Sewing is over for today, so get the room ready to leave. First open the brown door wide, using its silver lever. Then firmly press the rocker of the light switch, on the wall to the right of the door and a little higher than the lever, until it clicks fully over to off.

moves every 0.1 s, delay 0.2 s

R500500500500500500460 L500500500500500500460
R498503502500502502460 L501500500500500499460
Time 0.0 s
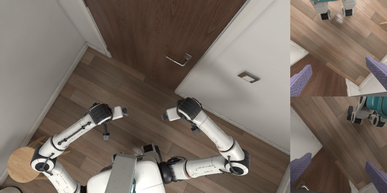C582 R536746266496600498404496472128e587708219 L458753263498600501404499470128e402710220

R496506504499506505460 L502501500499500497460
R491512509497513510500 L503503501499501494500
R484519516495521516460 L504505502498502490460
R480523523492529520477 L506508504498503485460
R477524529489534523500 L509510505498503482465
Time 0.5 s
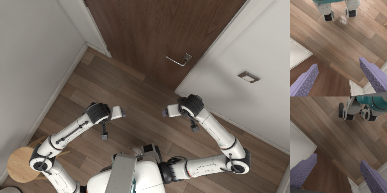C582 R532752270481598496402481492084e590712221 L459755263508600500404507472080e398713221

R477523532487535525500 L511511507499502480500
R478522533485535525500 L512511509501501478500
R479521533483535525500 L513512511502500478500e468528500
R480520533481534525500 L513511512503500478500e471529498
R482519533479532526500 L514511512504498478500
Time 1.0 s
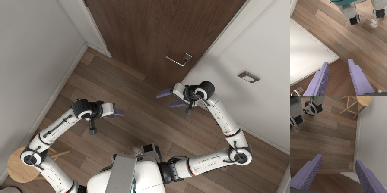C582 R520764287438578499437450559080e598726226 L465761268544590499413543475045e381726223

R483519534478531527500 L513511512505496479500
R484518533478530527500 L512511513506495479500
R486516532477528527500 L511511514506494480500
R489515531477527528500 L509511514506493480500
R493515531477528529500 L508511514507491481500
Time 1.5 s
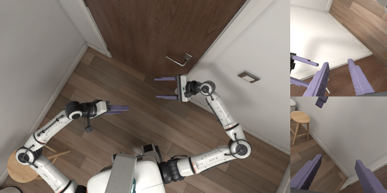C582 R511774305411542518505471596080e605745229 L473768275575565511439575476045e367745220

R497514530476527529500 L505511514506490481500e482530486
R503514529476527529500 L503511513506489481500
R507517528476527528500 L499512514506488482500
R511517527476527529500 L497513513505487483500
R516519525476527528500 L494516514503487483500
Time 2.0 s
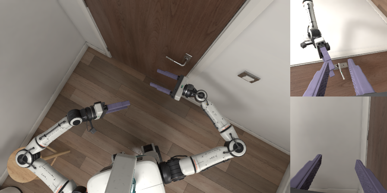C582 R511783322415510552553532579080e609770225 L475774282588533534474594478045e357762213

R521521522476527528500 L491520514502486483500
R525523521476527528500 L490526516502485485500
R529524520476527528500 L491531518503485488500
R532525518478528527500 L493534519504485492500
R534525517479529527500 L492535520506484498500
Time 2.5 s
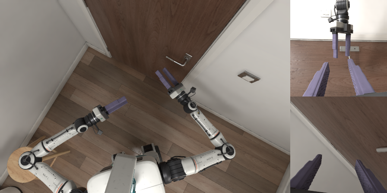C582 R523795334449505586546586522080e604796217 L471787290581505558508598481045e355774208

R534521516482527525500 L492531518507484503500
R532517515486525522500e462542503 L492524514507486506500
R528513513490522518500e463535506 L493517510505489507500
R522509510492517515500e469525508 L494511506504491507500
R516506507495513510500e477517508 L496507503503494506500
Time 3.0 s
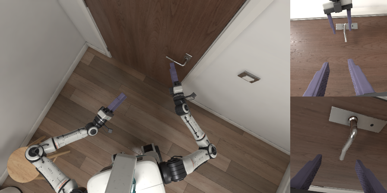C582 R540806342489520597502598480080e586820216 L466802298564500577507600495045e361774216

R510503504497508506500e485510506 L498504502501496504500
R505502502499504503500e492505503 L499502501
hold
R501500500500501500500
hold
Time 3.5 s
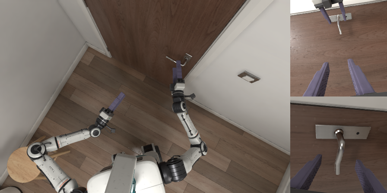C582 R545808344500524597488596476080e579825219 L465804299558502581501600498045e362773218

R500500500500500500460
R496502510500500500460
R490506526500500500460
R488507531
R490506524500500500460
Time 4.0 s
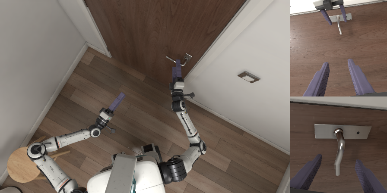C582 R543809350500524597488596476067e576825223 L465804299558502581501600498045e362773218

R494503513500499500460 L500500500501500500500
R498501505500499500460
R500502501499500498500
R500504500497500496500
R500510500495500492500
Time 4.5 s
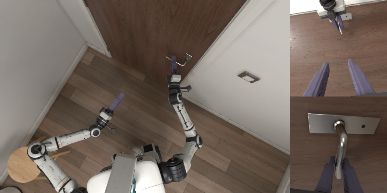C582 R540810357500525597490596476018e572825229 L465804299558501581501600498045e363774218

R501514500493500488500
R502518500491501486500
R503519499490501485500
R504519499490501484500
R506519498490500483500
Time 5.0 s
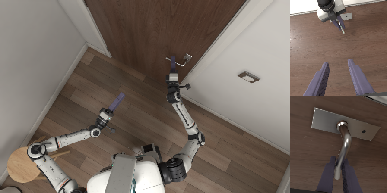C582 R541814356507536593512592463016e576820235 L465804299558501581501600498045e363774218

R507518497490500484500
R507517497491501485500
R507515496492501487500
R506513496493501489500
R503510494495501493500
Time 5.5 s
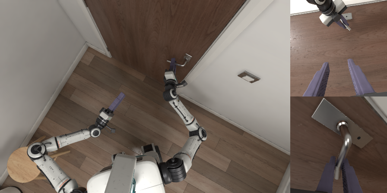C582 R543820355520547586538578449016e576815241 L465804299558501581501600498045e363774218

R499507491498502498500
R493504486501504503500
R486501481504505508500
R481499477507505513500
R479497474509506515500
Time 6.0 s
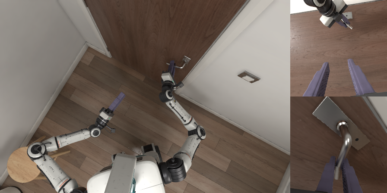C582 R540820349524547585536577447016e574817240 L465804299558501581501600498045e363774218

R478496474509506516500
R478495476510506517500
R480495479510505517500
R481495481510505516500 L501500500
R483496484509504515500
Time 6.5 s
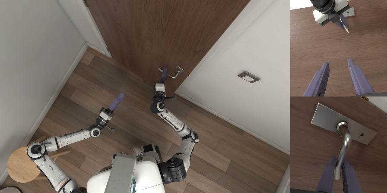C582 R527814337522536591509592461017e565827233 L465804299558501581501600498045e363774218

R485498486508503512500
R488500489506503510500
R491501491504502508500
R493502494503501506500
R495503496503501506500
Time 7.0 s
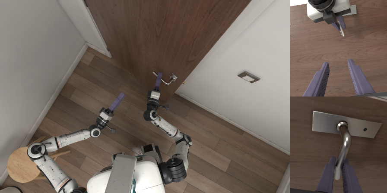C582 R519810330522527594490596475017e557833227 L465804299558501581501600498045e363774218

R497503498
R498502499503500505500
R499502500503500505500
R499502500
R499502500
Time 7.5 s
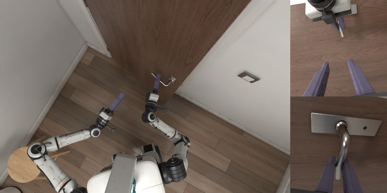C582 R518810328522525594486597478017e555834226 L465804299558501581501600498045e363774218

hold
R500500500500500500500
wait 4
R500500501501500501540
R500500501501500501540
R500500501501500501540
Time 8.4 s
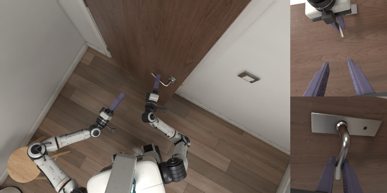C582 R518810328522526594487596477017e555833226 L465804299558501581501600498045e363774218

R500500500501500501531
hold
hold
hold
hold
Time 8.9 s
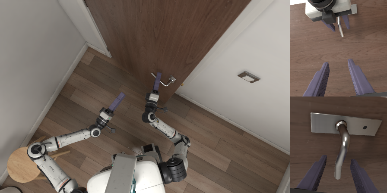C582 R518810328522525594486596478057e556833226 L465804299558501581501600498045e363774218

R500500498500501500500
R500500493501502501500
R500499484501504501500
R503498472500506499500
R511496462500509497500
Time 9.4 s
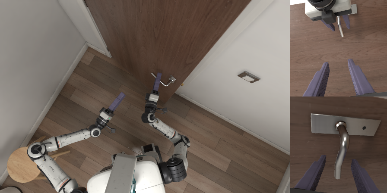C582 R518810326524524594485597479060e554835224 L465804299558501581501600498045e363774218

R521494453500513497500
R534493452502515497500 L502500500
R548493461504516497500 L507500500
R559493474507515497500e533494479 L517501500
R563491488510512495500e546486482 L528504501
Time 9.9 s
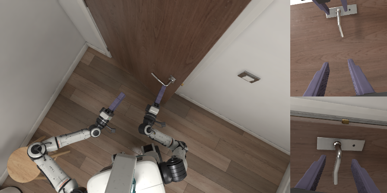C582 R529807304543521588485598484060e555837212 L466804299558501581501600498045e363774219

R564487499511509493500e552479483 L537505502
R563483505511506493500e553471483 L543505503
R562479507511504494500e552465483 L546506505
R559475508511502494500 L547506508
R556473507510501494500 L547505511
